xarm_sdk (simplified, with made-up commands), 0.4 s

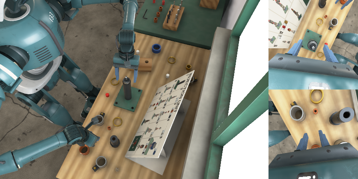R 362 -216 53, 7 33 -94, 98 -21 0, 38. L 428 56 202, 7 -33 -94, -98 -20 0, 73. Base. Camera 682 -443 1032, -20 47 -86, 93 36 -2
right.set_servo_cartesian([361.8, -215.9, 52.7, 179.9, -19.9, 77.9])
right.set_gripper_position(290)
left.set_servo_cartesian([428.3, 55.5, 202.4, 180.0, -19.6, -78.3])
left.set_gripper_position(564)
base.move(0.0, 0.0, 0.0)

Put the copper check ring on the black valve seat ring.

right.set_servo_cartesian([370.8, -199.8, 56.8, 179.9, -19.9, 74.5])
left.set_servo_cartesian([427.1, 65.2, 225.9, 180.0, -20.5, -77.3])
base.move(-0.2, -0.1, 0.0)
